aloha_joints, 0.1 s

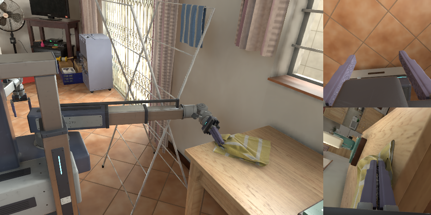R joints 105 159 159 99 89 158, -369 -803 779, -96 25 -15, 23 33 -92, 2. L joints -19 120 120 0 -90 19, 654 -42 577, 0 0 -100, 0 -100 0, 80. Torso joints 325. Camera -990 -148 1343, 78 -45 -43, -47 -88 5
[-0.336, 0.120, 0.120, 0.000, -1.571, 0.336, 1.00, 1.841, 0.159, 0.159, 1.720, 1.556, 2.752, 0.02, 0.325]

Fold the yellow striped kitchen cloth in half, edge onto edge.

[-0.337, 0.120, 0.120, 0.000, -1.570, 0.336, 1.00, 1.848, 0.147, 0.147, 1.732, 1.480, 2.739, 0.00, 0.325]
